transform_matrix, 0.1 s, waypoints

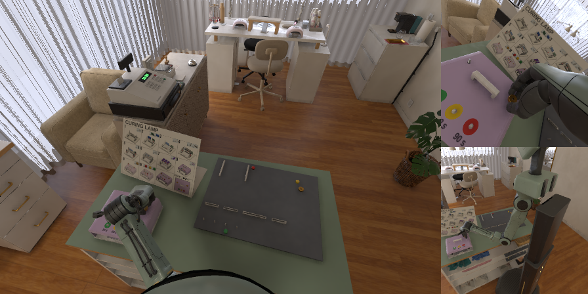R 592 227 110, 3 0 -100, 98 -17 3, 18, tips 20 37 149, 31 74 150, 8 74 150, -13 51 68. Base. Camera 109 -13 921, 69 -11 -72, -16 -99 0
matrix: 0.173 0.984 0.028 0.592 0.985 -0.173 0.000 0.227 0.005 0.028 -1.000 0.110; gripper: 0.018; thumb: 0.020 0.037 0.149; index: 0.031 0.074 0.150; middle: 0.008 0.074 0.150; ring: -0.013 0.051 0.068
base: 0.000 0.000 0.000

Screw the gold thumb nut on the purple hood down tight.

matrix: 0.462 0.887 0.025 0.592 0.887 -0.462 -0.017 0.228 -0.004 0.030 -1.000 0.110; gripper: 0.002; thumb: 0.020 0.039 0.148; index: 0.030 0.073 0.149; middle: 0.008 0.072 0.149; ring: -0.013 0.050 0.072
